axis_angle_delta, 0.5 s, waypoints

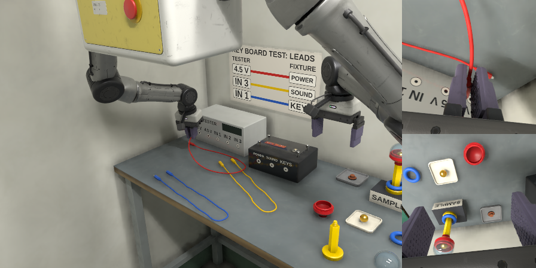R 399 -185 250, 0 0 -100, 0 100 0, 94. L 437 431 81, 16 6 -98, -36 93 0, 10. Camera -450 -607 655, 62 68 -39, 72 -69 -7

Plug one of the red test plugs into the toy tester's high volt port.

right position: 0.0 0.0 0.0
left position: 2.3 -1.1 -2.1; rotation: 0.01 -0.02 -1.00 18.8; gripper: 0.0
